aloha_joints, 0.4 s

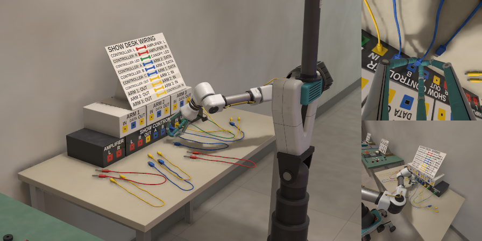R joints 58 46 -75 110 32 -69 -27, 697 -178 38, 59 5 -80, -8 100 0, 7, tips 0 -21 198, 0 2 198, -6 2 200. Torso joints 353. Base. Camera -625 1613 940, 54 -76 -35, -81 -58 1
[1.004, 0.805, -1.302, 1.916, 0.566, -1.206, -0.476, 0.04, 0.000, -0.021, 0.198, 0.000, 0.002, 0.198, -0.006, 0.002, 0.200, 0.353, 0.000, 0.000, 0.000]

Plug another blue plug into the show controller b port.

[1.025, 0.778, -1.299, 1.849, 0.597, -1.174, -0.526, 0.14, 0.000, -0.003, 0.192, -0.023, -0.014, 0.185, 0.024, -0.013, 0.184, 0.353, 0.000, 0.000, 0.000]
